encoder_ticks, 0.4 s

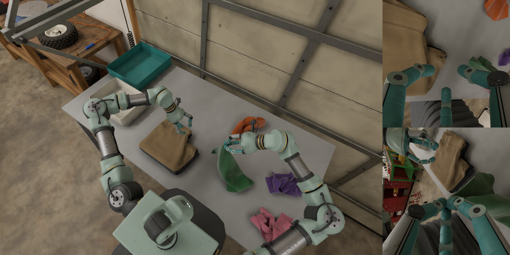R joints 95 30 -77 94 -76 76 -50, 475 38 1129, -16 75 -65, -4 -66 -75, 1, tips 0 -7 148, 6 5 147, -9 5 149. L joints 122 63 -121 105 -84 75 -22, 486 290 1024, 15 -40 -91, 79 -50 35, 42, tips 0 29 146, 25 -15 147, -25 -15 147. Torso joints 348. Base. Camera 1 -114 1959, 45 33 -83, 59 -81 0
3131,2386,1170,3122,1185,2910,1478,1,0,-7,148,6,5,147,-9,5,149,3433,2763,676,3243,1096,2902,1794,42,0,29,146,25,-15,147,-25,-15,147,348,0,0,2048

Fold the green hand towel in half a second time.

3132,2386,1170,3122,1185,2910,1478,0,0,5,142,-5,-3,140,9,-5,138,3433,2763,676,3243,1096,2902,1794,42,0,30,147,25,-15,147,-25,-15,147,348,0,0,2048
